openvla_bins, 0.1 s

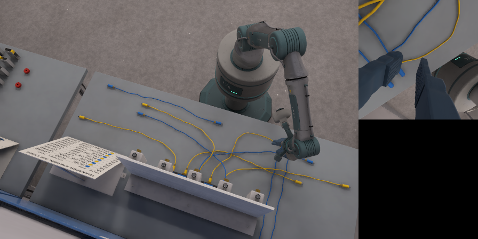R 428 106 1379, -12 2 99, -45 -89 -3, 26. Base. Camera 1437, -5 -37 -93

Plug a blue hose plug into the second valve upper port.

136 127 129 126 122 114 75 128 128 128
